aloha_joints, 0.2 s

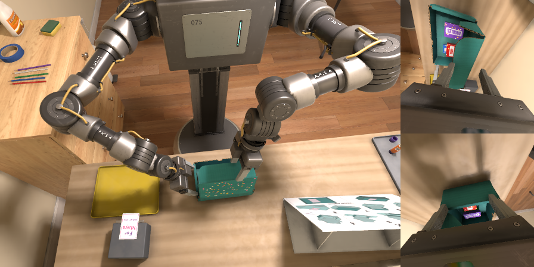R joints 85 34 -109 101 -43 5 62, 503 -126 913, -1 48 -88, -100 -4 -1, 96. L joints 105 13 -104 104 -63 0 95, 532 23 1069, 21 -24 -95, 98 7 20, 58. Torso joints 807. Base. Camera 793 -96 1775, -49 2 -87, 9 100 -3
[1.838, 0.232, -1.808, 1.813, -1.099, -0.007, 1.649, 0.53, 1.476, 0.601, -1.903, 1.758, -0.756, 0.084, 1.085, 0.87, 0.807, 0.000, 0.000, 0.000]

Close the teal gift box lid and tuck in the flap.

[1.797, 0.229, -1.826, 1.837, -1.089, -0.068, 1.661, 0.51, 1.469, 0.587, -1.911, 1.738, -0.762, 0.087, 1.080, 0.88, 0.807, 0.000, 0.000, 0.000]
